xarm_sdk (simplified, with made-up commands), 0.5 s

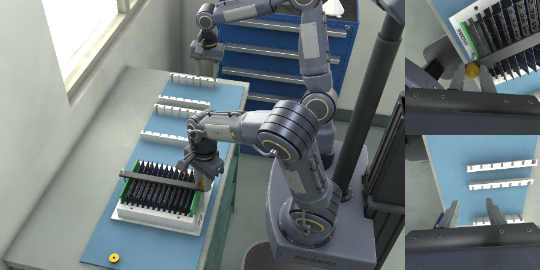R 452 -328 180, 0 0 -100, 100 -1 0, 50. L 363 128 125, 0 1 -100, 85 -53 0, 25. Base. Camera 197 908 1058, 16 -72 -68, -98 -22 0
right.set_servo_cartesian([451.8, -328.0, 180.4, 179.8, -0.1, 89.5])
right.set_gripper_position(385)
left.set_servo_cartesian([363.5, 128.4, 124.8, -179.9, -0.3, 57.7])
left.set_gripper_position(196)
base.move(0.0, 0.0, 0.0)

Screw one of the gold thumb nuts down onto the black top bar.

right.set_servo_cartesian([451.7, -328.3, 180.3, 179.8, -0.1, 89.5])
left.set_servo_cartesian([363.5, 128.8, 125.2, -179.9, 0.1, -5.8])
left.set_gripper_position(3)
base.move(0.0, 0.1, 0.0)
